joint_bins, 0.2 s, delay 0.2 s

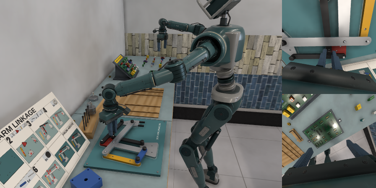R joints 89 43 -76 80 -93 103 -143, 537 -265 241, 0 0 -100, 0 -100 0, 110. L joints 47 81 -63 52 -85 74 -40, 339 701 57, 0 0 -100, 15 99 0, 17. Torso joints 429. Base. Camera -215 1373 652, 46 -78 -42, -86 -50 -1

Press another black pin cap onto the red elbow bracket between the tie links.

128 128 128 128 128 128 128 255 127 125 128 125 128 126 127 21 128 128 128 128
